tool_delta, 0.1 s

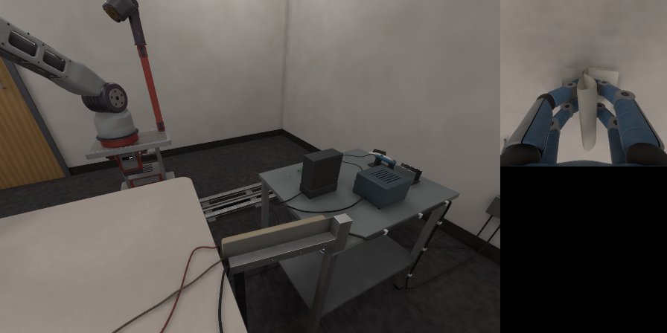R -772 428 362, 0 100 0, 91 0 41, 0, tips 18 -5 147, 18 10 147, -18 7 147, -18 -8 147. Base. Camera 1187, -1 49 87, 100 3 0

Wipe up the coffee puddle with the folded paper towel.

R500500502t500527482i500462476m500463474r500537474 B500500500
